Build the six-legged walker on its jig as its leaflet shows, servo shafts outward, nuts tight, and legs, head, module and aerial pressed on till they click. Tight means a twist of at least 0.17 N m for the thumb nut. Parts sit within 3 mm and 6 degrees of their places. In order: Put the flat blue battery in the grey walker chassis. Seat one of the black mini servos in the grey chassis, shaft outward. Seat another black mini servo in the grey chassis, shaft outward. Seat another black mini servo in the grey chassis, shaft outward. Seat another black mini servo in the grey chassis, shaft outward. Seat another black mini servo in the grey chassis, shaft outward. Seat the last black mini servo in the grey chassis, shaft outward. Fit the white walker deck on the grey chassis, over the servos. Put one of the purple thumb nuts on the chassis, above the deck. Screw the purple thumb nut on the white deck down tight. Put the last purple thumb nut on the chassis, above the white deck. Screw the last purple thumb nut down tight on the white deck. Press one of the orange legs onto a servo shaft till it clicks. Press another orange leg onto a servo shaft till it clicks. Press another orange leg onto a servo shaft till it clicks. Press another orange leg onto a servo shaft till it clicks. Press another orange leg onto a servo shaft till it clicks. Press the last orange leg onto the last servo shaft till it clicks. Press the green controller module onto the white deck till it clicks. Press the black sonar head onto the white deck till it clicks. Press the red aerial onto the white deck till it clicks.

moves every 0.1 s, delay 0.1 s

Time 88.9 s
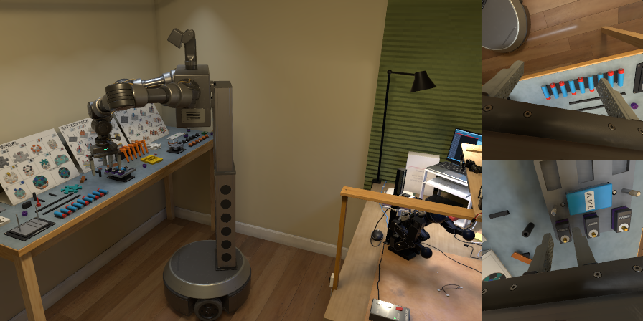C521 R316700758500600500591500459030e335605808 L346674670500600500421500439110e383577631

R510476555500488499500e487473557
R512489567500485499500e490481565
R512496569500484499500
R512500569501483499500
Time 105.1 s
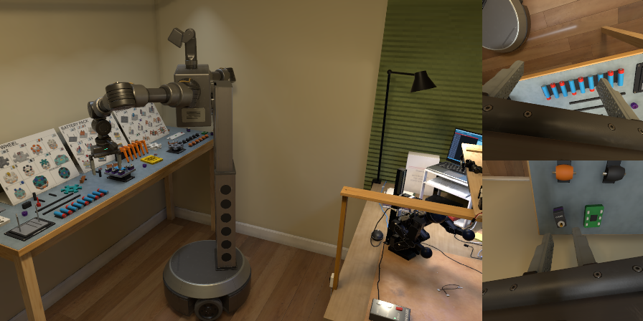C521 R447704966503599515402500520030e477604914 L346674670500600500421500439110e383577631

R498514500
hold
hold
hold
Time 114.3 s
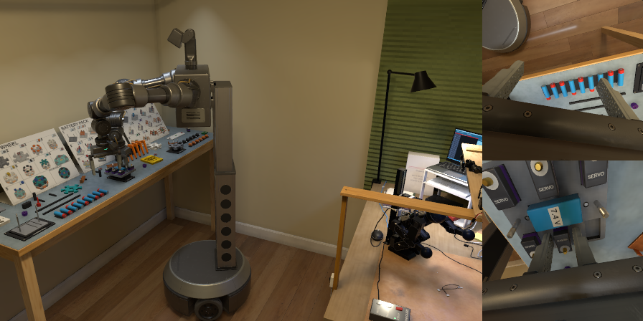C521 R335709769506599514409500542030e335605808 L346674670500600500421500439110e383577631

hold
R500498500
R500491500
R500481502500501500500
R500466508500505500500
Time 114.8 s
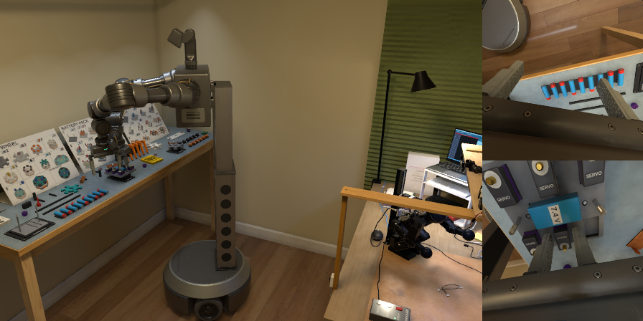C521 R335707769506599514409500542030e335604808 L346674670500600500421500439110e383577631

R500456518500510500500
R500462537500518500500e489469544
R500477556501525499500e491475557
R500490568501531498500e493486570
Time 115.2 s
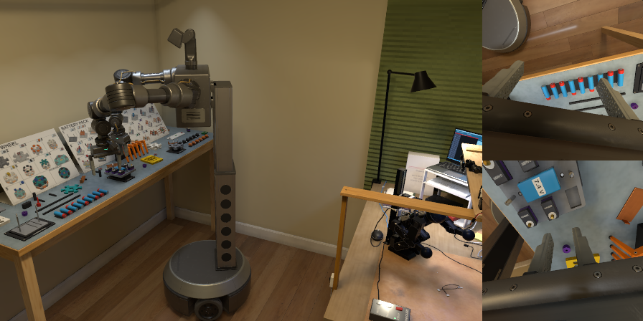C521 R335692779508599513419499558030e331593819 L346674670500600500421500439110e383577631

R500497569500534498500
R501500569500537499500
R501501569501539499500
R501501567501541498500
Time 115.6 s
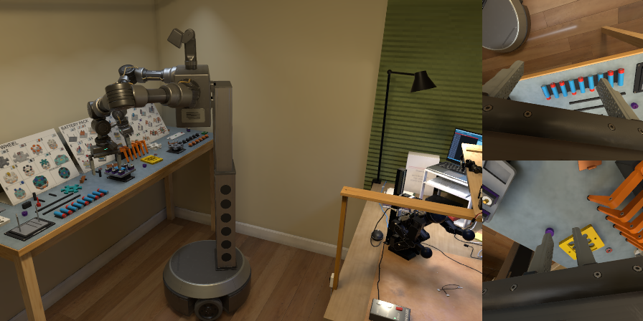C521 R335690807515599507456500590030e330590849 L346674670500600500421500439110e383577631

R500501567501544498500
R501501567500546498500
R502500566500547499500
R504500566500549499500
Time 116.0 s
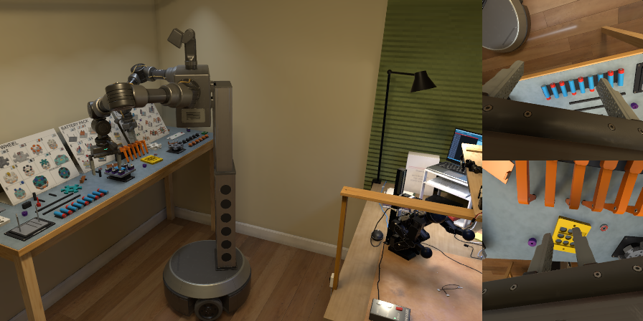C521 R335691834519598496517500599030e341593881 L346674670500600500421500439110e383577631

R506500565500550499500
R510500566499551498500
R514500565499552499500
R518500564499553499500
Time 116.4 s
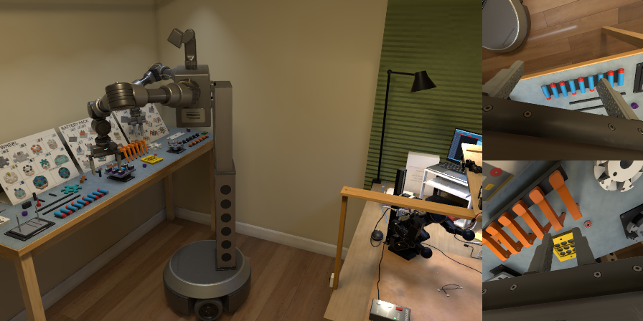C521 R337691861513598484578500563030e362594908 L346674670500600500421500439110e383577631

R520500563499554500500
R523500563499554500500
R527500562499554500500
R528499561499554500500
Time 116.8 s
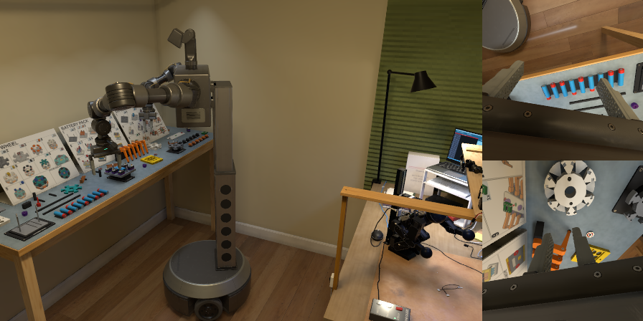C521 R346691887498597477600500492030e392595926 L346674670500600500421500439110e383577631

R529500560499553501500
R530500561499552501500e567498506 Le500499500
R530500562499551501500e562501501
R530500562499550502500e556503498
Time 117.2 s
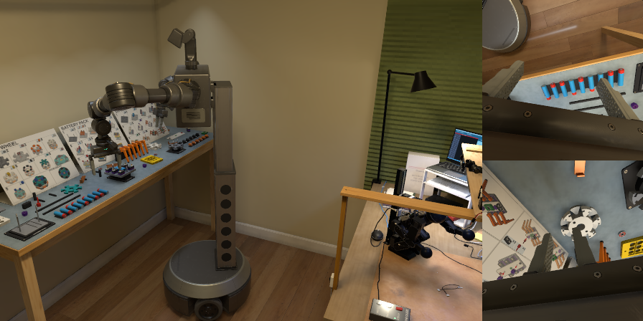C521 R358691912482597483567500426030e421594931 L346674670500600500421500439110e383577631

R532500562500549501500e549502495
R532500563500548501500
R532499563500547501500
R533500563501545501500
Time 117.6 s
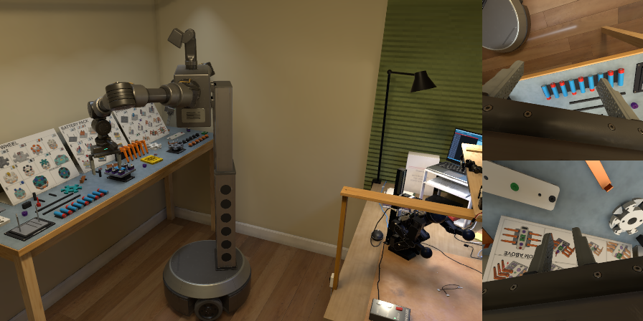C521 R371691937474596498504499400030e441595930 L346674670500600500421500439110e383577631

R533500563501542501500e519504495
R534500563501540501500e514507496
R534501562501537501500e505507499
R533504561501534501500e497507501
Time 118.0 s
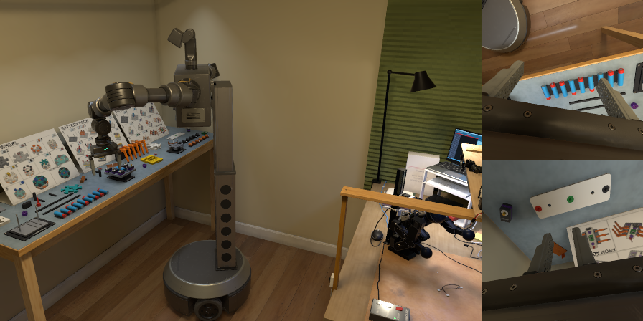C521 R385691963476596514447500415030e450596928 L346674670500600500421500439110e383577631

R532510559501531500500e489509502
R526525547501527500500e484520502
R518538533501522500500
R508536517501513500500
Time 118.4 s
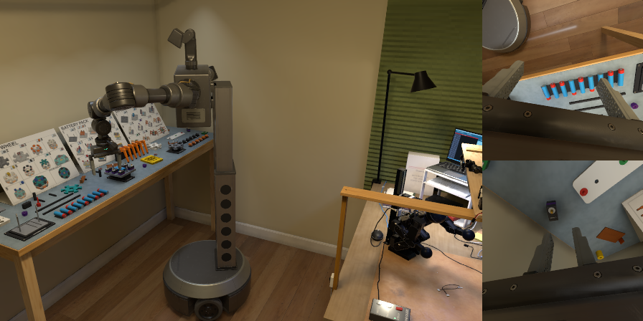C521 R398700986484596524415499447030e444604928 L346674670500600500421500439110e383577631

R501525506
R499513500
hold
hold
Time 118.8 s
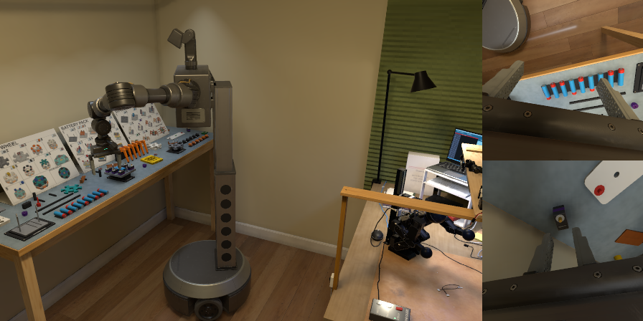C521 R398707988485596525413500451030e441608929 L346674670500600500421500439110e383577631

hold
R500505500
R500511500
R500518501e496522496
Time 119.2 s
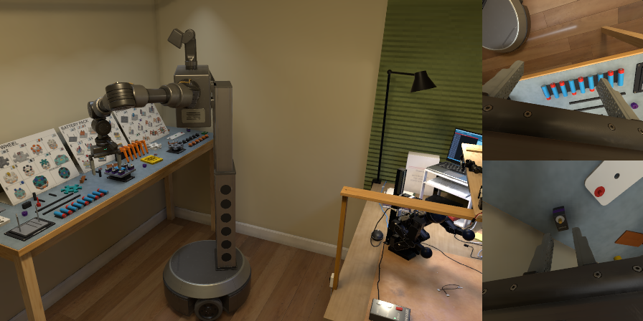C521 R398709987485596525413500450030e440609929 L346674670500600500421500439110e383577631

R500522501e499538490
R500523499e500539488
R501518498e499528491
R501510499e498516495
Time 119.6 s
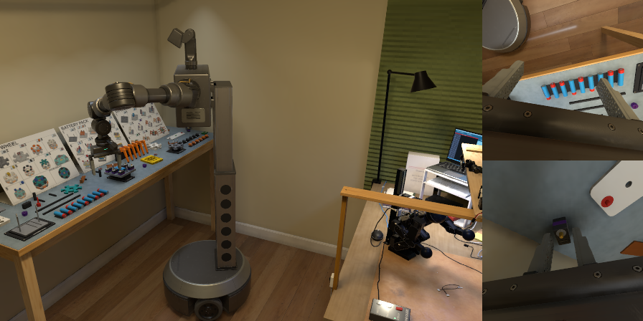C521 R398717987485596525413500450030e439622925 L346674670500600500421500439110e383577631

R500504500
hold
hold
R500499500500500500470
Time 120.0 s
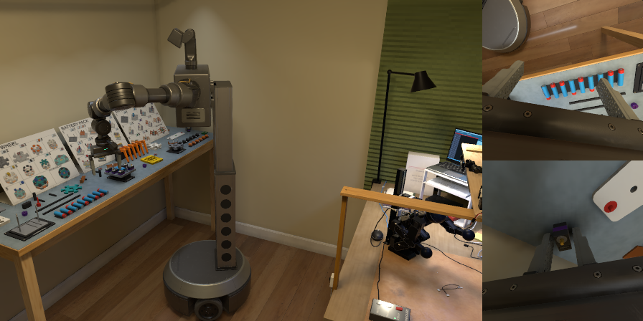C521 R398719987485596525413500450030e439624924 L346674670500600500421500439110e383577631

hold
hold
hold
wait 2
R500491500
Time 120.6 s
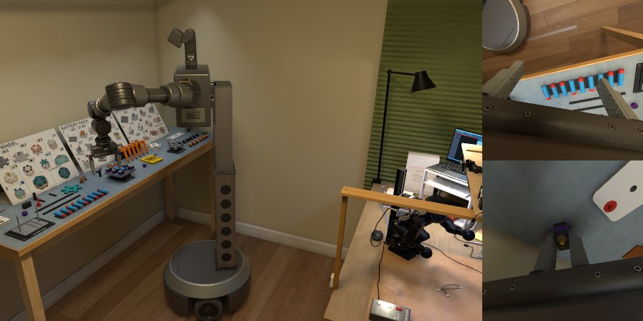C521 R398718987485596525413500450019e439624924 L346674670500600500421500439110e383577631

R500480500e511491501
R500462499500498500500
R499448497500497500500
R493442488501494500500
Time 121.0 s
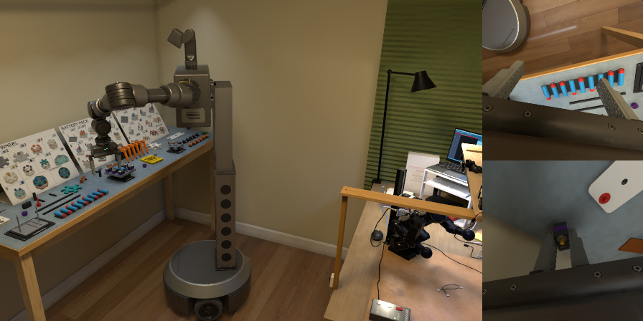C521 R398711987485596525414500450019e443620925 L346674670500600500421500439110e383577631

R486446475501491499500
R476462459501488499500
R468481447500486499500e509500497
R464495440500485500500e504507497
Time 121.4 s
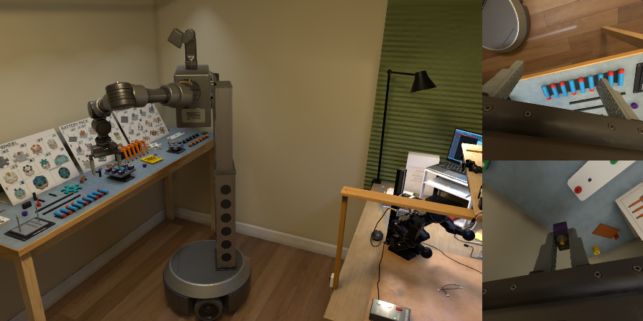C521 R393690978483595525420501440019e452610925 L346674670500600500421500439110e383577631

R463499438500483500500e498506499
R464501437500482500500
R464500438500481500500
R464500437501481500500
